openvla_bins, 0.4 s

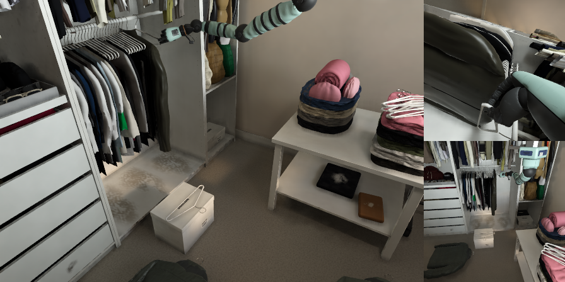R -312 -623 1750, -78 2 62, -54 46 -70, 2, tips 15 37 123, 21 55 125, 5 54 124, -12 43 56, -28 40 51. Base. Camera 1549, -2 -84 -54

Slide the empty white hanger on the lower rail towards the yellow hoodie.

130 125 132 127 144 138 0 128 128 128 128 128 128 128 128 128 128 128 128 128 128 128 128 128 128
